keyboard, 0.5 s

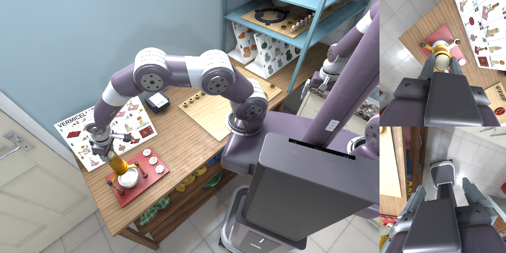R 475 683 624, 0 100 0, 91 0 -42, 94. L -417 678 404, -29 96 3, 11 0 99, 39. Base. Camera 948, -9 79 60, 99 12 0

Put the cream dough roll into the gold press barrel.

L> s1 z15
